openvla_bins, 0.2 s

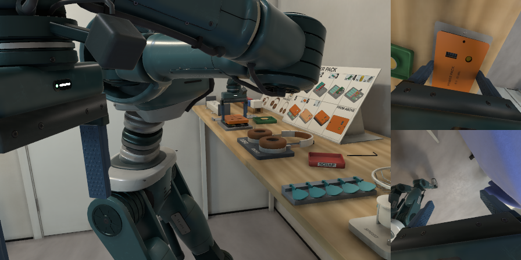R -113 70 251, 4 97 24, -28 25 -93, 110. L 184 -62 1465, 4 97 24, -98 8 -17, 97. Base. Camera 1200, -4 -97 -24

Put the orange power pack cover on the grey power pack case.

128 128 128 128 128 128 255 128 130 128 128 128 128 202 128 128 128
